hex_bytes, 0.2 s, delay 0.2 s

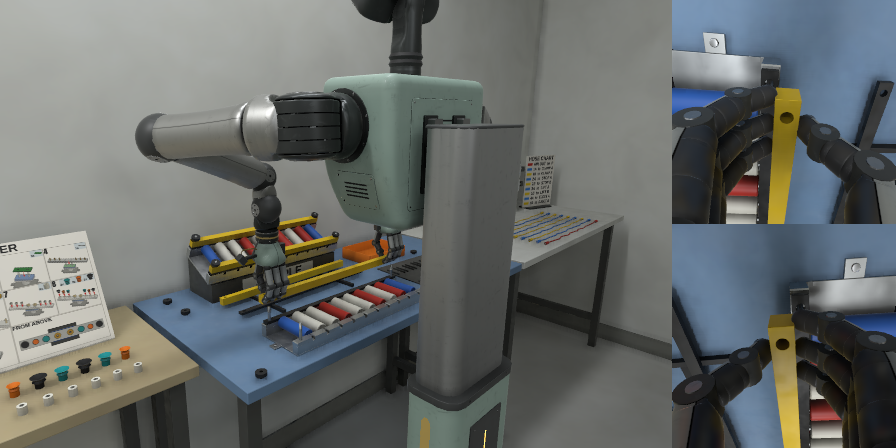R 169 468 1482, -1 100 1, 69 2 -72, 13, tips 0 -16 145, 23 15 147, 0 15 146, -23 15 147. L -178 468 1150, -1 100 2, -69 -2 72, 13, tips 0 17 145, 23 -14 147, 0 -14 147, -23 -14 147. Base. Camera 579, 0 23 97, 100 0 0

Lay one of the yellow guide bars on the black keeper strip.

802812805800800800FF78008008008008008008008008008008008007FE7FA7FC800800800FFF800800800800800800800800800800800800800800800
